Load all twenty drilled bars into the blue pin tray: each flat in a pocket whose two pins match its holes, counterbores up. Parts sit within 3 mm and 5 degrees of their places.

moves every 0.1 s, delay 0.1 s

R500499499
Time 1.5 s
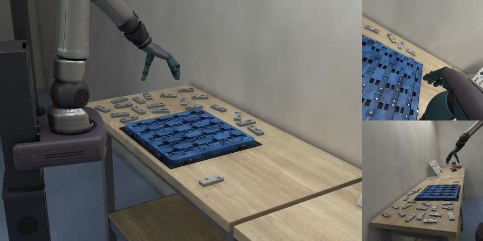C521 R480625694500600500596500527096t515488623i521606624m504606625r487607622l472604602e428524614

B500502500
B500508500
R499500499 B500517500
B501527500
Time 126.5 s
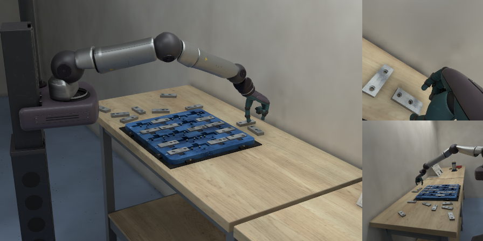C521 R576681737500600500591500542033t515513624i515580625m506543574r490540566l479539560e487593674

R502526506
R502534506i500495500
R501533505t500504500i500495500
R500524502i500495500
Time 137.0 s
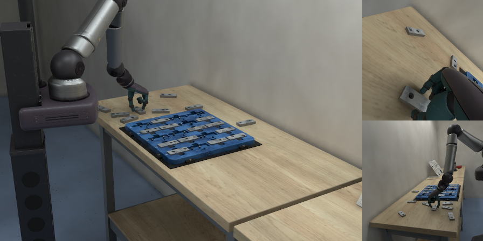C521 R451693798500600500584500554021t515521624i515570625m506543574r490540566l479539560e435562741

Rt500504500i500495500
Rt500504500i500499500
R499500499500499500500t500507499i501491498
Rt502524493i504475491m500500498r500500498l500500498
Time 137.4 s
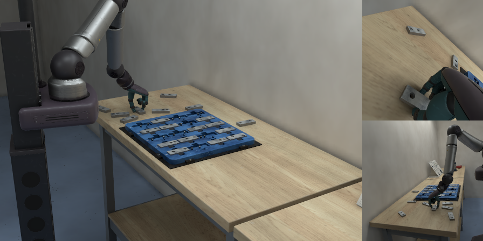C521 R450694798500600500584500554016t515525625i515567626m506543574r490540566l479539560e435563741

Rt504538483i507461480m500500497r500500497
Rt505542479i508458476m500500497l501500497
Ri508459477m500500497r500500498l503497501
Rt505541480
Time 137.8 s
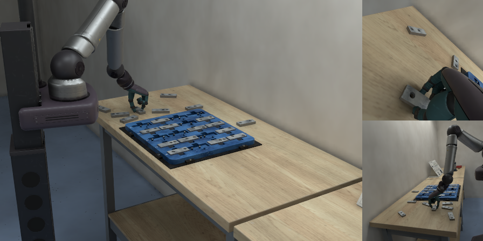C521 R450694798500600500583500555012t516528624i516565625m506543570r490540563l480538557e436563741

Rl502497503
Rl502498503
Rl502498503
hold
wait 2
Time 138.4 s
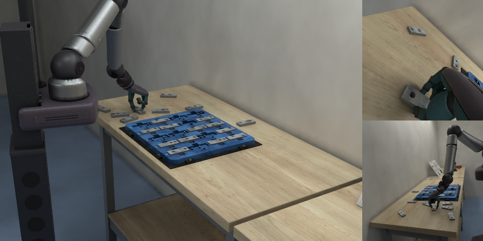C521 R450694798500600500583500555012t516528624i515566625m506543569r490540563l481534562e436563741

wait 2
R500494498
R502487499
R510476501500498500500
R521469504500496500500
R539467507500492500500
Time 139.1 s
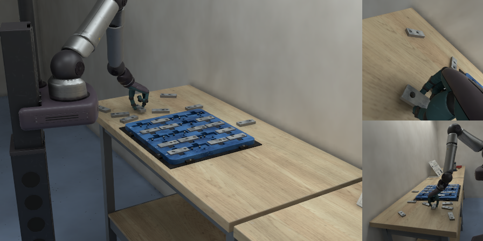C521 R453689798500600500583500556012t516528624i515566625m506543569r490540563l481534562e436559738

R555471509500488500500
R571480510500483500500
R579488509501480500500
R574494505501481500500
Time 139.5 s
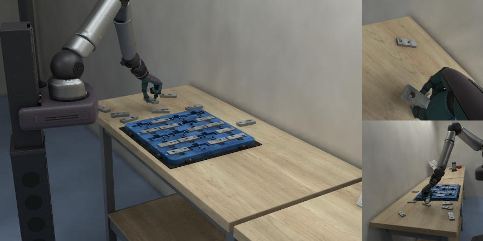C521 R471682802500600499573501568012t516528624i515566625m506543569r490540563l481534562e442557732

R562497502501483500500
R551498499501485500500e528514488
R545499499501485499500e547520472
R545499496501484499500e570531449
